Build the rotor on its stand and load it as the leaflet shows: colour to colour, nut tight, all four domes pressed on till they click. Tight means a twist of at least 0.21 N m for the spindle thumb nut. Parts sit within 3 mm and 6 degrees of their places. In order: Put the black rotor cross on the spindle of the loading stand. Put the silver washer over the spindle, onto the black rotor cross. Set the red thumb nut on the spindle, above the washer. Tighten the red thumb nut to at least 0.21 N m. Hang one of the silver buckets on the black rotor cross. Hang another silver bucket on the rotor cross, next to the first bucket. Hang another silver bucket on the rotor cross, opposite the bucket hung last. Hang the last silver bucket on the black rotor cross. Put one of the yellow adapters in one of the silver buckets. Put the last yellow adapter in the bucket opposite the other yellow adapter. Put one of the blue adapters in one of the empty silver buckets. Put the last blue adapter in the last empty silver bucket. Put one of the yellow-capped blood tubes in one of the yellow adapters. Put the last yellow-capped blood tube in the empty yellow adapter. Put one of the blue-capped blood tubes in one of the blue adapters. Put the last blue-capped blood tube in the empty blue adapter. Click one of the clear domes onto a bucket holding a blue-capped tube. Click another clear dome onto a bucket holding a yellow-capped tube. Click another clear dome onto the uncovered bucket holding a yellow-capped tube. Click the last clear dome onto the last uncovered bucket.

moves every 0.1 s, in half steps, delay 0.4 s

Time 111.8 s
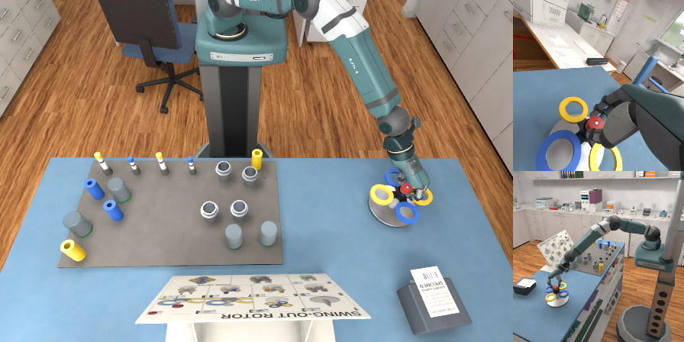C556 R618681362521597510545500410020t513527624i524560625m504563625e539586436

hold
Rt506518495i498489496m500493498
R496498496500500502500t499500500i501500500m500500501
R496498498497490508500t499498500i501502500m500502500
R498498498491480515500t500497500i501504500m500504500
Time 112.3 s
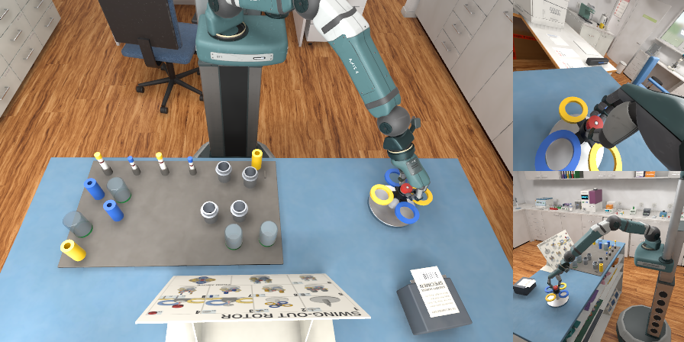C556 R618681362520597510545500411020t514527624i523561625m504563625e539586436

R500498500489474517500t500491499i500511499m500511499
R502500502487472517500t501489500i500514500m500512500
R504500502486470517500t501494500i497511500m500508500
R504500504485470515500t501499500i497504500
R504500504485472515500t501502500
